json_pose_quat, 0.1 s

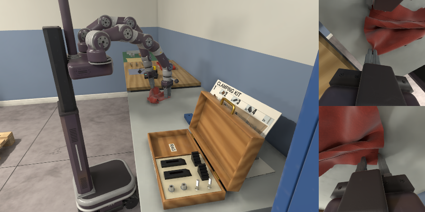R 552 -61 14, 1 1 -100, 86 51 2, 35. L 487 61 61, 11 -21 -97, -90 -44 0, 2. Base. Camera -162 -1335 572, 41 82 -40, 89 -46 -1
{"right": {"position": [0.552, -0.061, 0.014], "rotation": [0.003, 0.494, 0.869, 0.010], "gripper": 0.035}, "left": {"position": [0.487, 0.061, 0.061], "rotation": [0.060, 0.842, -0.526, 0.100], "gripper": 0.002}, "base": [0.000, 0.000, 0.000]}

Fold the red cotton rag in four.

{"right": {"position": [0.552, -0.061, 0.011], "rotation": [0.003, 0.505, 0.863, 0.009]}, "left": {"position": [0.480, 0.085, 0.052], "rotation": [0.036, 0.845, -0.529, 0.067], "gripper": 0.000}}
